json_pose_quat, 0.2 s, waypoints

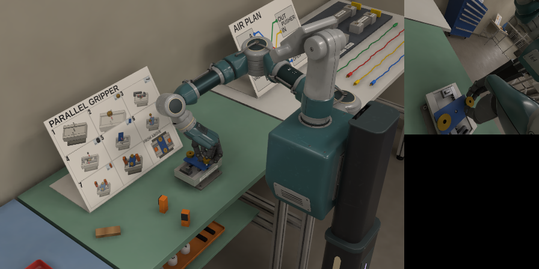R 407 -21 85, 0 1 -100, -86 -52 -1, 18, tips 15 31 124, 24 63 125, 6 63 125, -10 43 56, -22 42 51. Base. Camera -443 1046 1162, 51 -63 -59, -78 -63 0
{"arm": {"position": [0.407, -0.021, 0.085], "rotation": [0.006, -0.871, 0.492, 0.003], "gripper": 0.018, "thumb": [0.015, 0.031, 0.124], "index": [0.024, 0.063, 0.125], "middle": [0.006, 0.063, 0.125], "ring": [-0.010, 0.043, 0.056], "little": [-0.022, 0.042, 0.051]}, "base": [0.000, 0.000, 0.000]}

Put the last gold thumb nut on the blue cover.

{"arm": {"position": [0.407, -0.021, 0.082], "gripper": 0.003, "thumb": [0.016, 0.046, 0.119], "index": [0.023, 0.055, 0.123], "middle": [0.006, 0.055, 0.122], "ring": [-0.011, 0.043, 0.056], "little": [-0.021, 0.041, 0.051]}}
